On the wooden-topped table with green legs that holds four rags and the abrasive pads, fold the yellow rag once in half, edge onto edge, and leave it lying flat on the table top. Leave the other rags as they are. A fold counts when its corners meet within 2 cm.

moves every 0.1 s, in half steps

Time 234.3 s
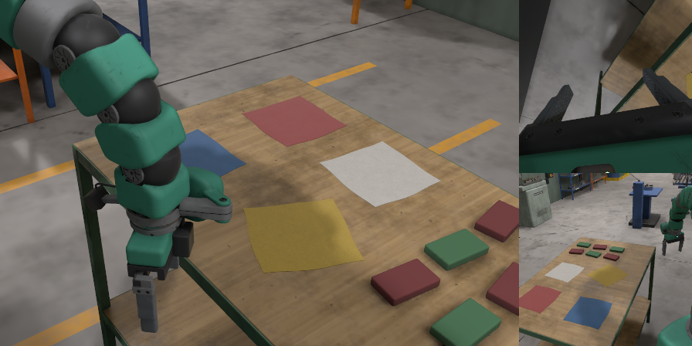C534 R472652399500600500514500599110e429553425

R499498502500500500495
R509500515500498497500
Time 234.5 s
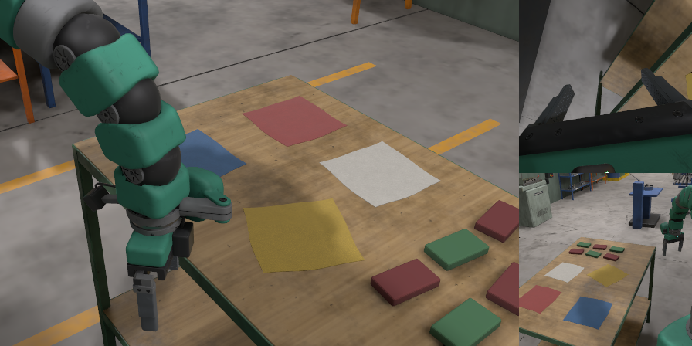C534 R473652399500600500513500599105e429553425

R524504537499498494494
R540510562499498494500
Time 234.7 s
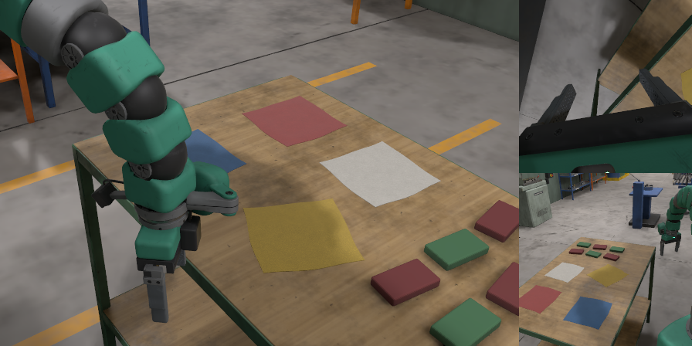C534 R476653404503600500513500599100e430553427

R549514580499496494495
R556516587499496492500
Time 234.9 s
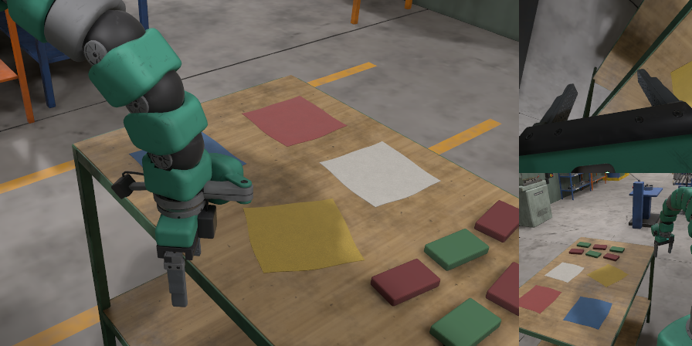C534 R482655413504600500511500599095e433554433

R557516589500496490495
R559516587500496490500
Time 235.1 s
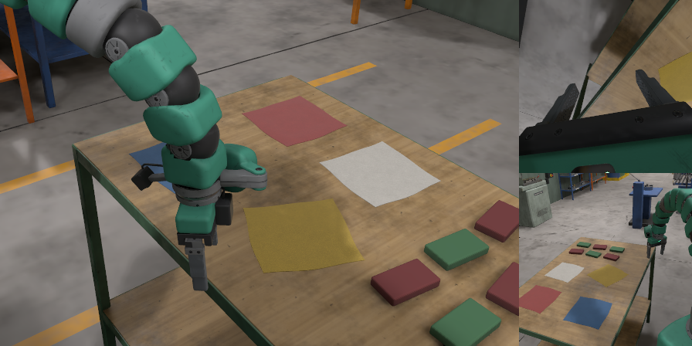C534 R488658423508600500509500600090e437555439

R559518587499496492494
R557518586499498492500
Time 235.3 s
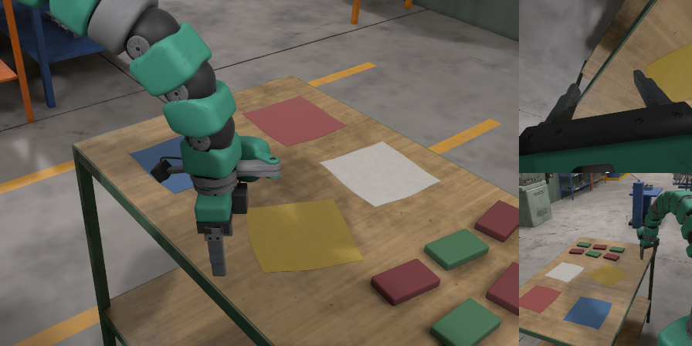C534 R494660432510600499508500600084e441557446

R559518587500498490495
R557520589500496490500
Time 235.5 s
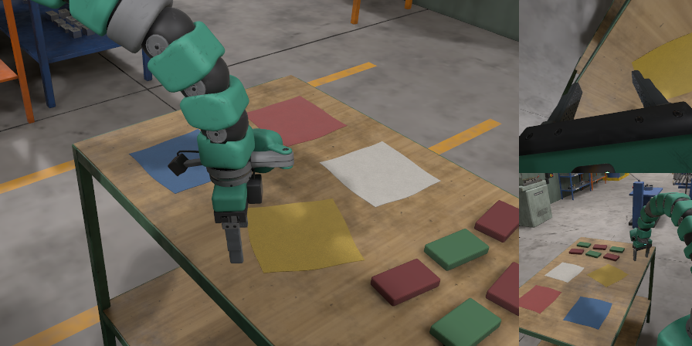C534 R501662441513599499507500600079e445559452

R557524589500496490495
R556526587502496491500
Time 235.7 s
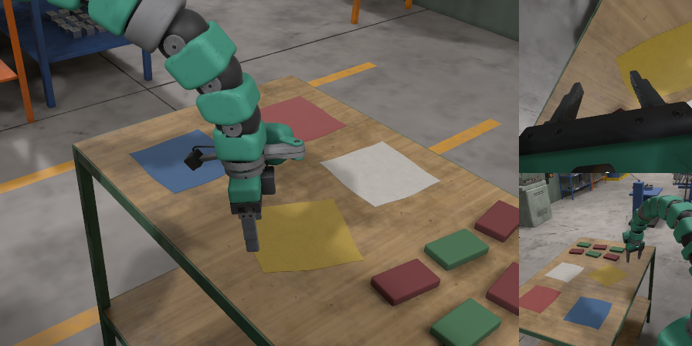C534 R507665451515599499506500600074e448562459

R557526586502496491495
R557528586500496490500
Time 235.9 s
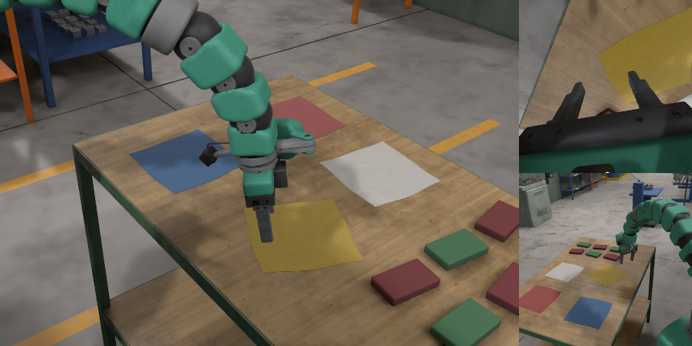C534 R513668460517598500505500600069e452566465

R557532586500496490500
R556538585500496490500
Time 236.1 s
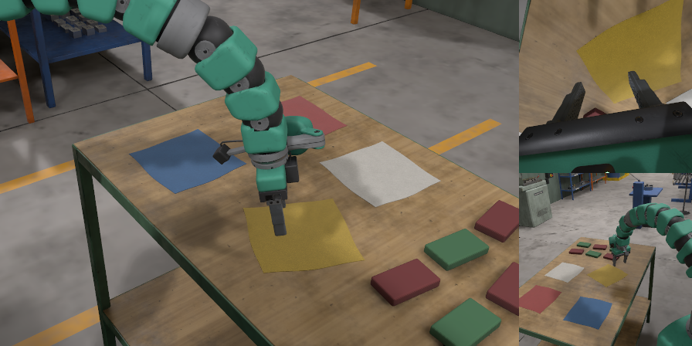C534 R519672469520598500503500600069e456571472

R554542581500496490500
R544542567499498492500
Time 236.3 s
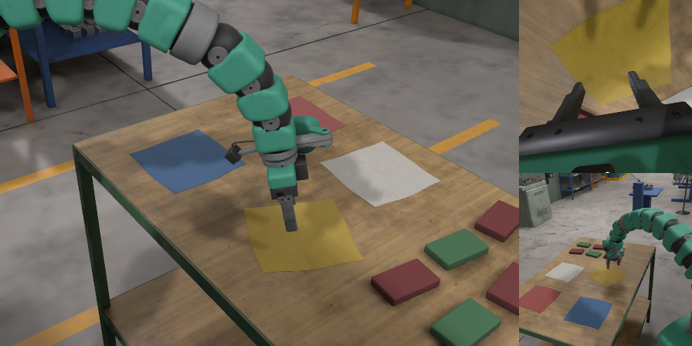C534 R524677477522598500502500600069e459577478

R533536549
R518522529
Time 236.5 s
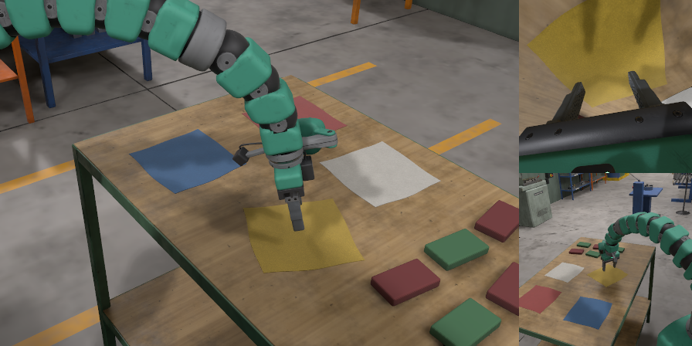C534 R527681482523597499502501600069e462582481

hold
hold
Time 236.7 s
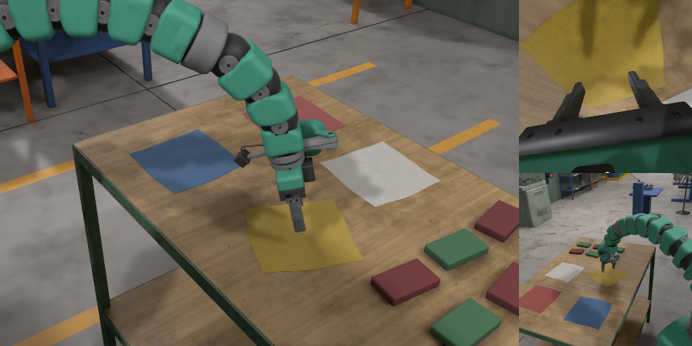C534 R528682482524597499502500600069e462583482

R498496499
hold
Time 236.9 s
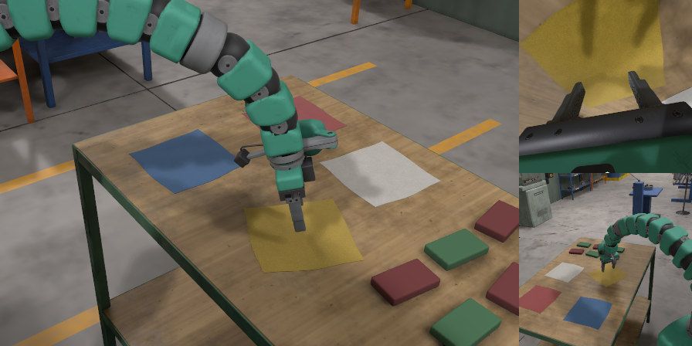C534 R528682482524597499502500600069e462583482

hold
hold
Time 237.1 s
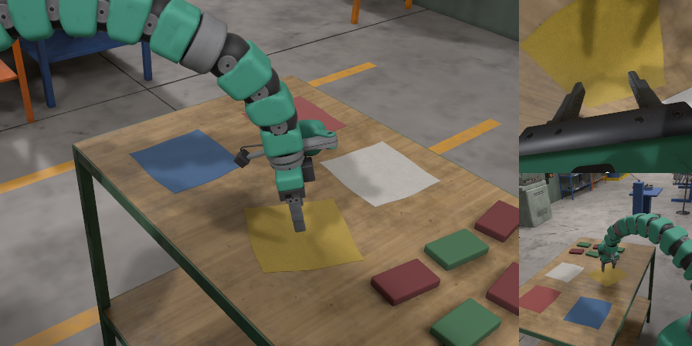C534 R528682482524597499502500600069e462583482

R498496499
hold
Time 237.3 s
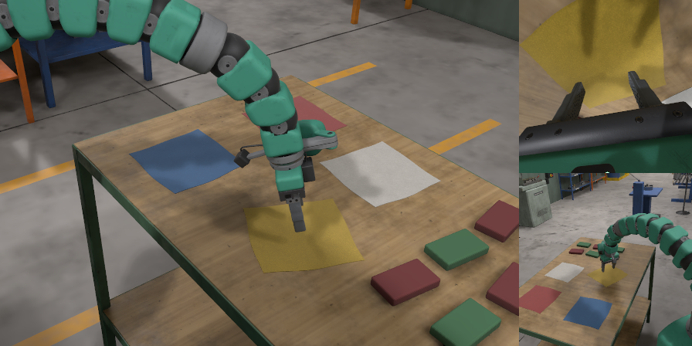C534 R528682482524597499502500600069e462583482

hold
hold
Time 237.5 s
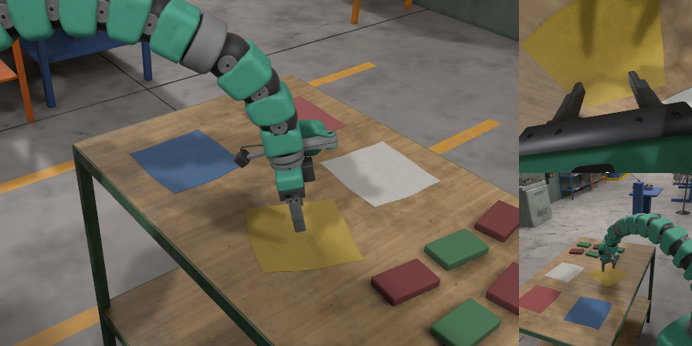C534 R528682482524597499502500600069e462583482

R504508501
R509520502500502500500
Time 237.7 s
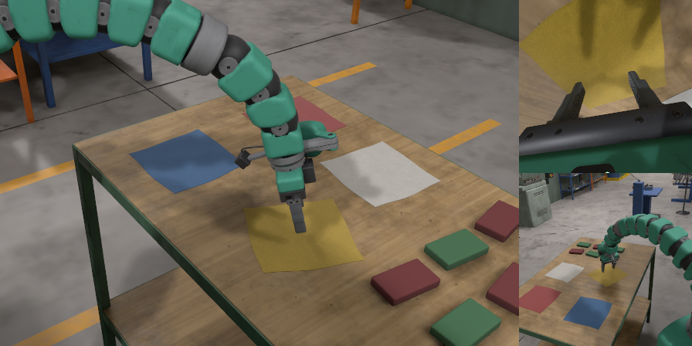C534 R529683482524597499502500600069e462584482

R507530501
R503532500
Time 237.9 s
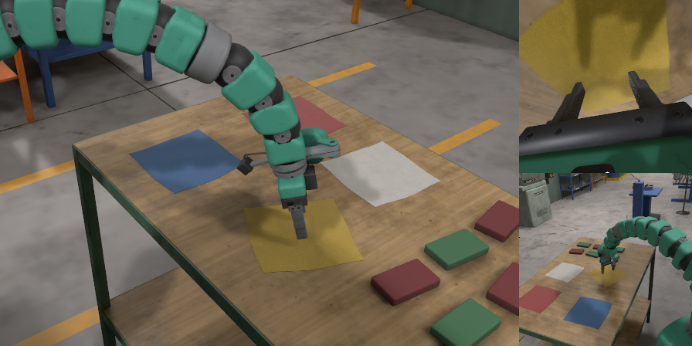C534 R529687482524597499503500600069e464587482

R500526500
R499520502
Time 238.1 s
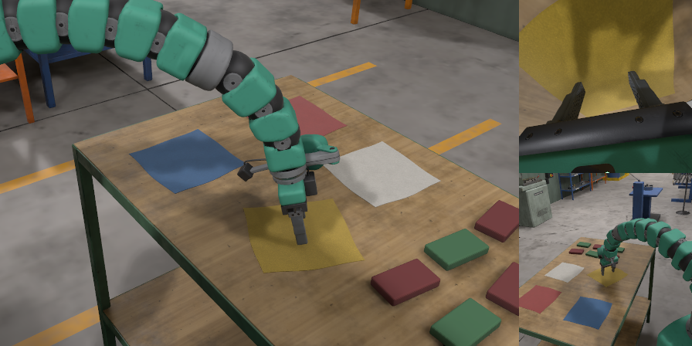C534 R530690482524597499503500600069e464590482

R497512500
R497508500
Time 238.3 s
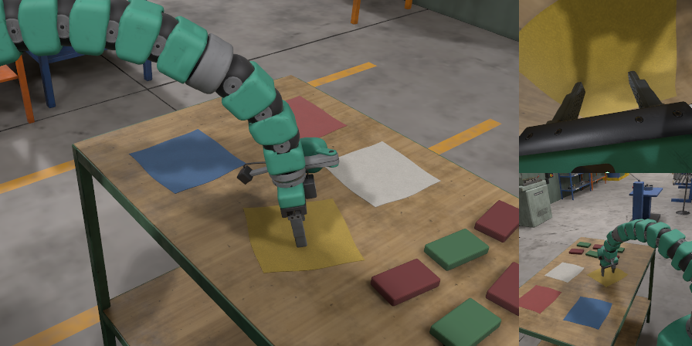C534 R529692482524597499503500600069e465591482

hold
R499500502500500500497
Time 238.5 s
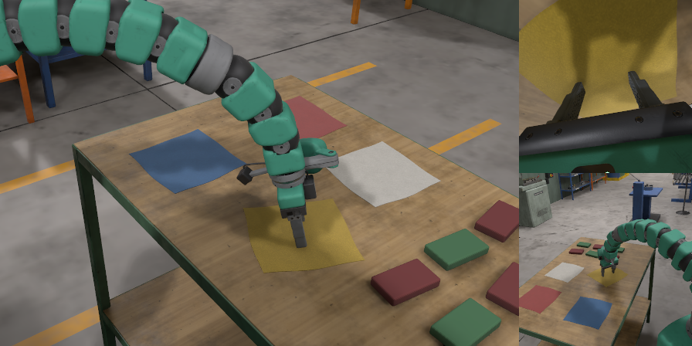C534 R529692482524597499503500600069e465592482

R499500502500500500496
hold
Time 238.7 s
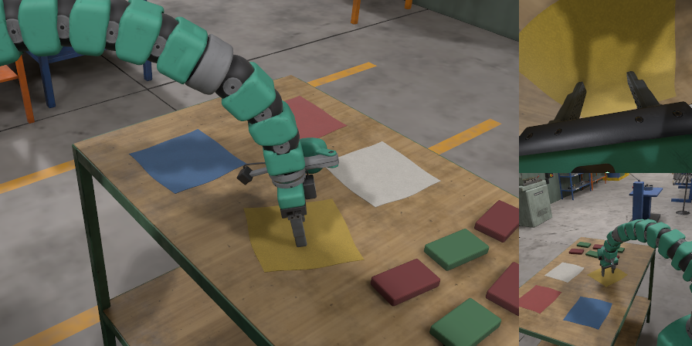C534 R529692482524597499503500600065e465592482

R498500499500500500503
hold
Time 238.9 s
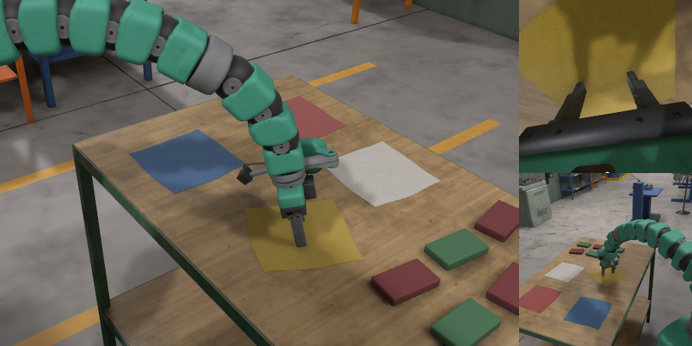C534 R529692482524597500503500600068e465592482

hold
hold
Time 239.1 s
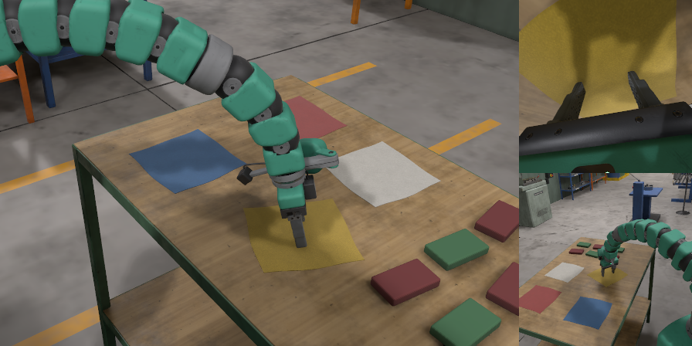C534 R529692482524597500503500600068e465592482

R498502499
R499504502500500500490
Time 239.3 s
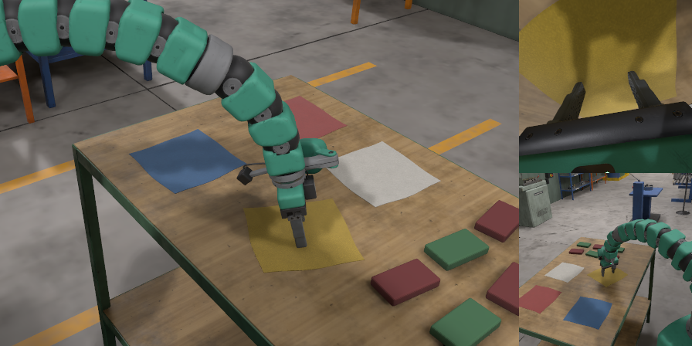C534 R529692482524597500503500600068e465592482

R499504502500500500490
R498504499500500500490
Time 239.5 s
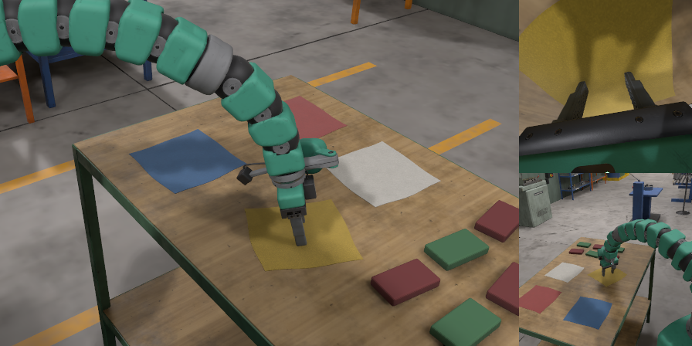C534 R529692482524597500503500600058e465592482

R498504499500500500490
R498504499500500500490
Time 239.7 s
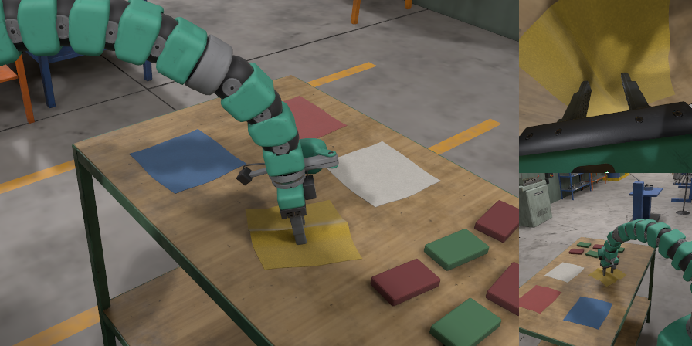C534 R529692482524597500503500600048e465592482

R499502502500500500490
R499502502500500500490
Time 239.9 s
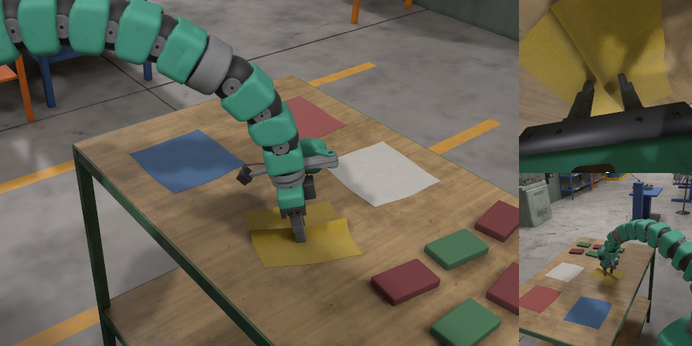C534 R529692482524597500503500600038e465592482

R500500500500500500490
R500500500500500500490
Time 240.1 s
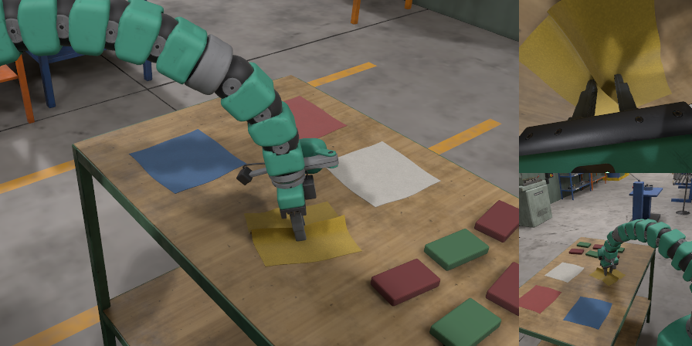C534 R529692482524597500503500600028e465592482

R500498500500500500490
R499498502500500500490
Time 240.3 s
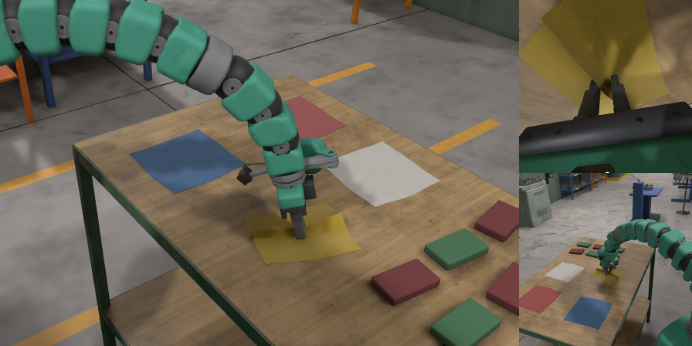C534 R529692482524597500503500600018e465592482

R499496502500500500491
R498496499500500500491
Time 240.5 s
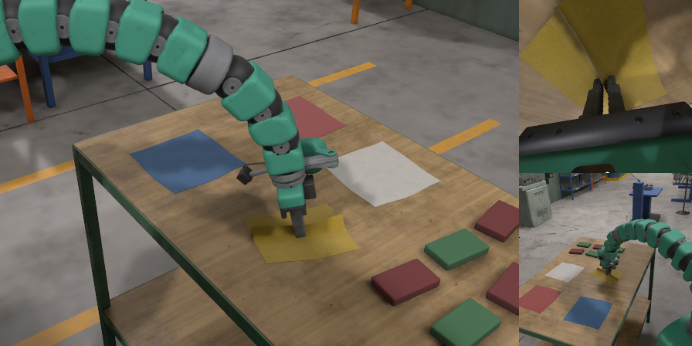C534 R529692482524597500503500600008e465591482

R498496499498500499495
hold
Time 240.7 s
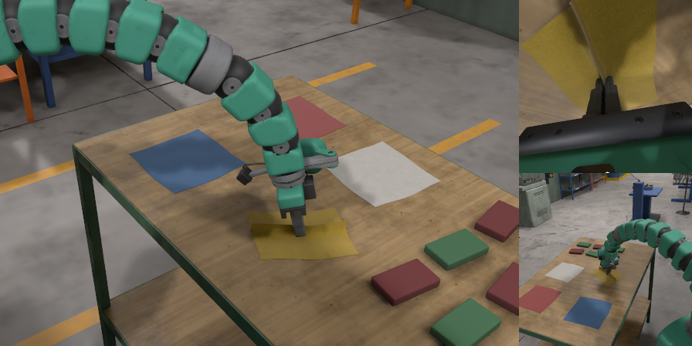C534 R529692482524597499503500600002e464591482

R499496502500500500500
hold
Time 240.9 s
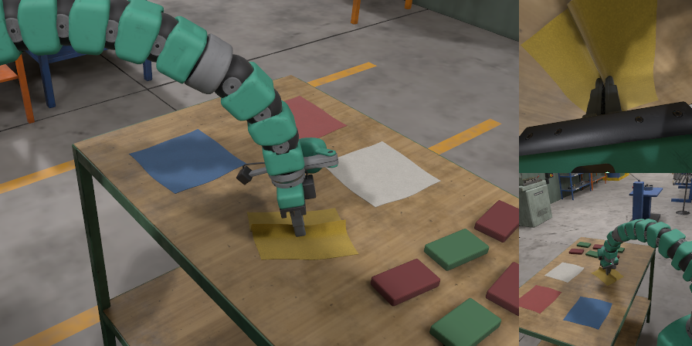C534 R529691482524597499503500600002e464591482

R500496500
hold
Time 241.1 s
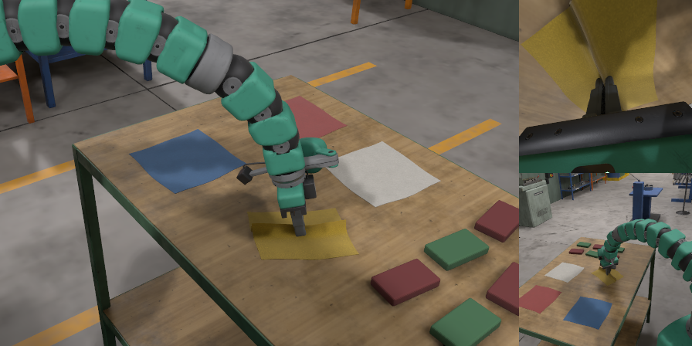C534 R529691482524597499503500600002e465591482

hold
R499486502500494500500
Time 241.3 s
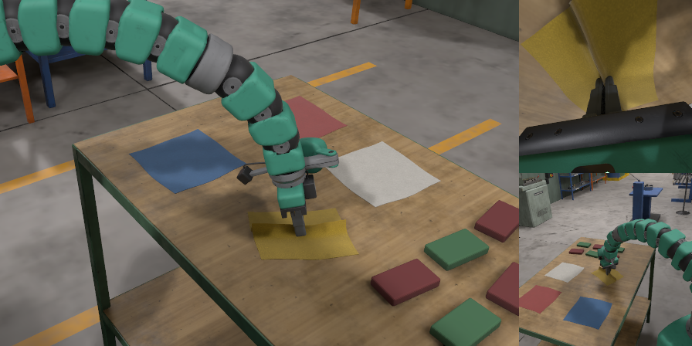C534 R529691482524597499502500600002e464591482

R499472502500490500500
R498460499500488500500
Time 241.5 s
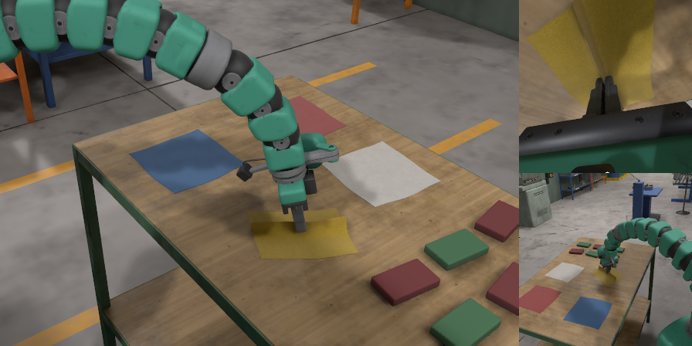C534 R529688482524597500498500600002e464589482

R498452499500490500500
R499448502500492500500
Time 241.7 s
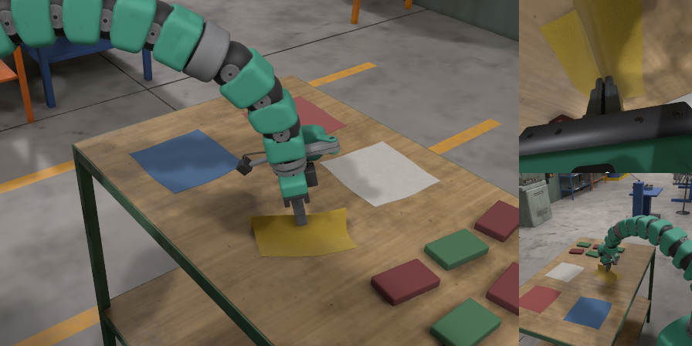C534 R529683482524597501494500600002e463586481

R498448503500494500500
R498456506497496500500
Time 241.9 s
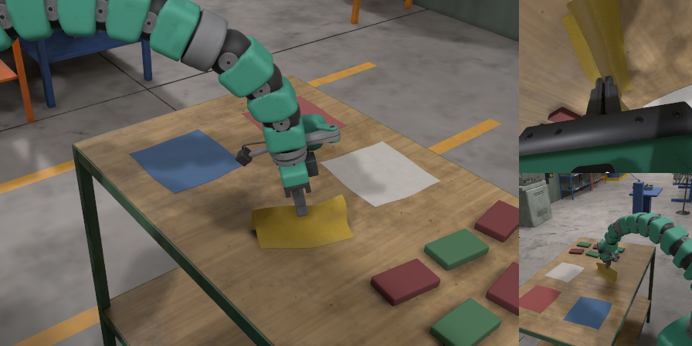C534 R529678483525597502492500600002e462582481

R497462513493498499500
R496468525486500499500
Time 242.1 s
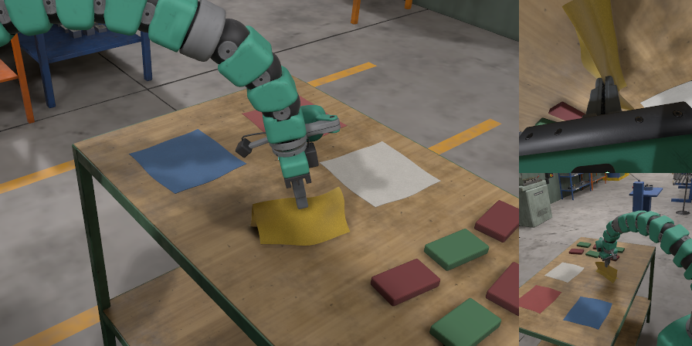C534 R529675484525597498492504600002e461579483

R492474532481500498500
R491484544478500498500
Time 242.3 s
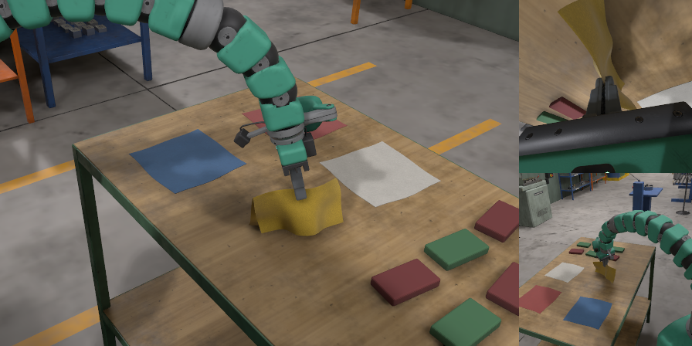C534 R528673488526596491492511599002e460578489

R489494553478500498500
R486508563478500498500
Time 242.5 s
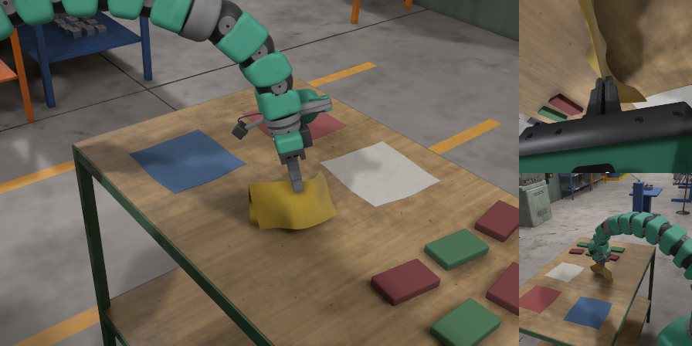C534 R527673494526595484492519598002e459578496

R484520569478500498500
R485530570476500499500
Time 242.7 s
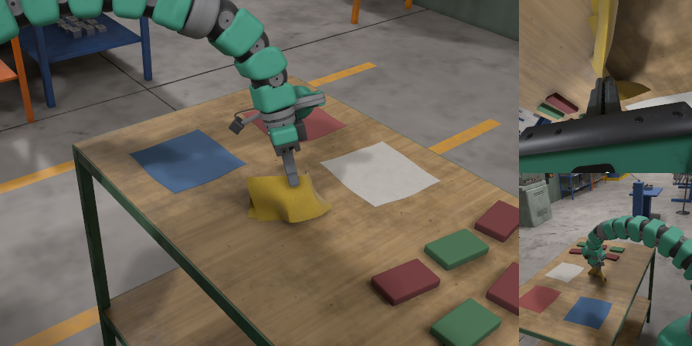C534 R526675502527593476492527596002e458581505

R487538568474500497500
R484544562471500498500
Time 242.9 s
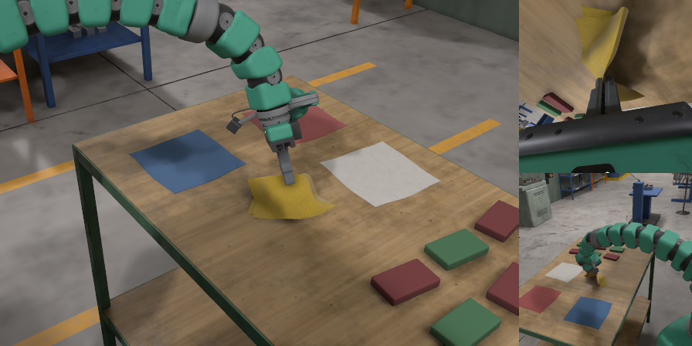C534 R524680509527590467493537593002e457588513

R489538555470498496500
R488538547467498497500
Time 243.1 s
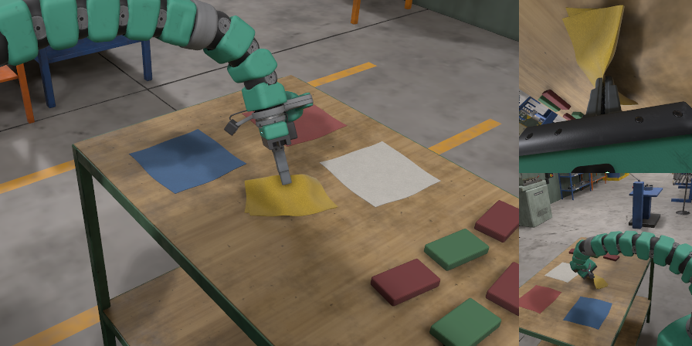C534 R523684515528586456493547588002e456596521

R493526541467498497500
R492518529470500496500
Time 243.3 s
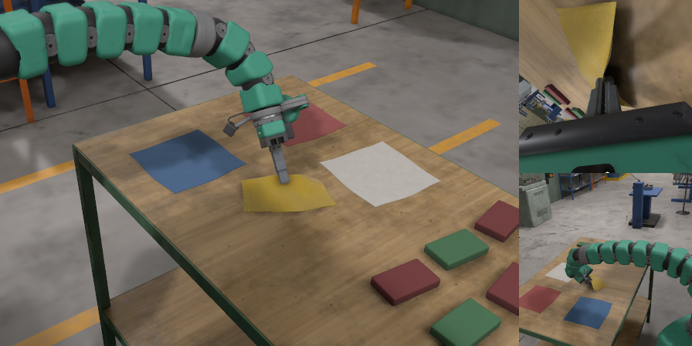C534 R523687519528580447493557582002e456605528

R495510519477500497500
R499500512487500497500
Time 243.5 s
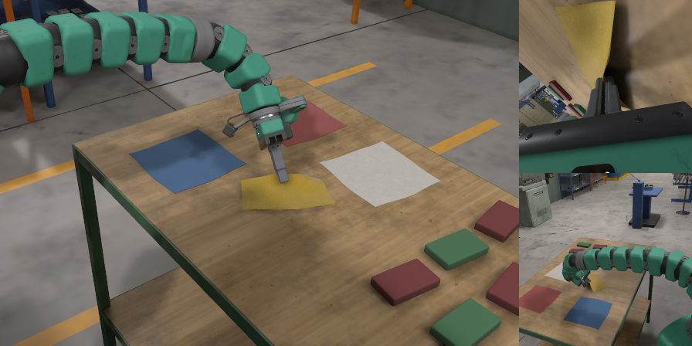C534 R522688521529575441494563577002e455612532

R496500502493500499500
hold
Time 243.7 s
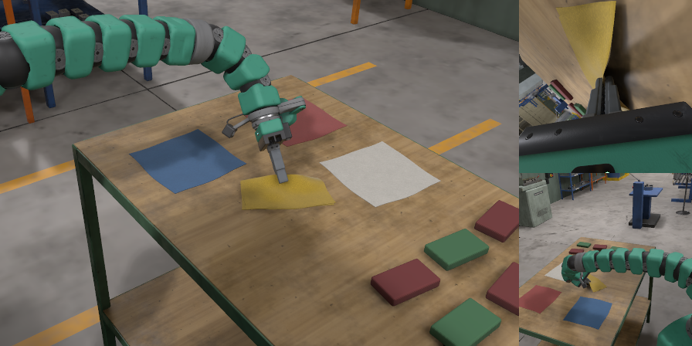C534 R522688520529574440494564576002e455614534

hold
hold
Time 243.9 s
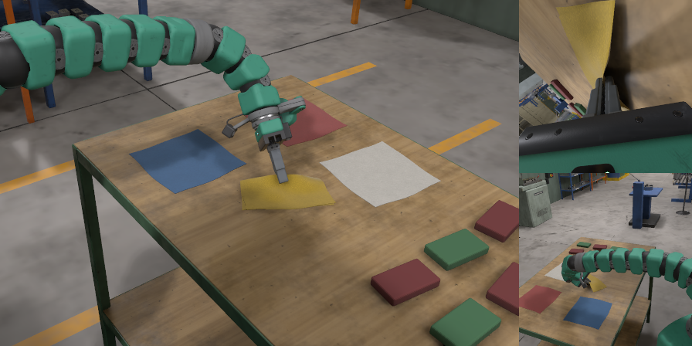C534 R522688520529574440494564576002e455614534

hold
R498496503500500500512
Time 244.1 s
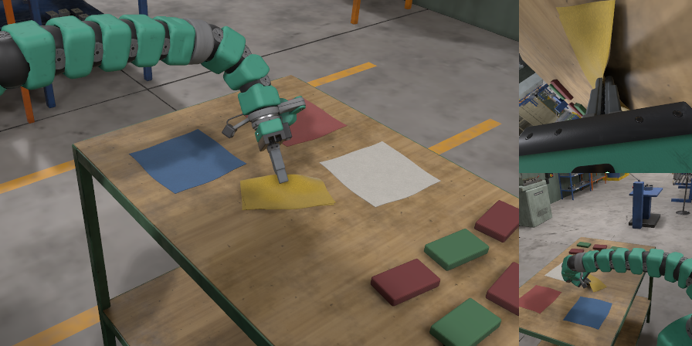C534 R522688520529574440494564576002e455614534

R498496503500500500520
R498494506
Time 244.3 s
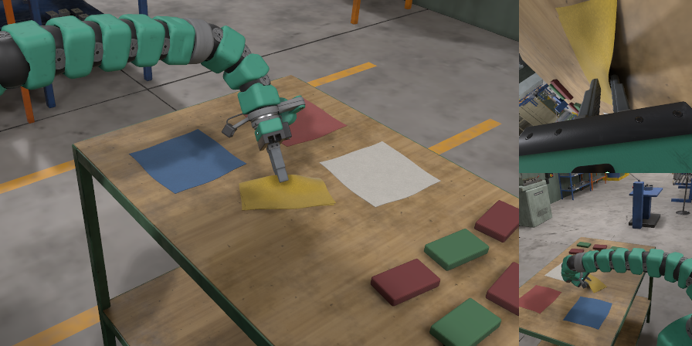C534 R522688521529574440494564576022e454613534

R498490506500500500509
R496486515
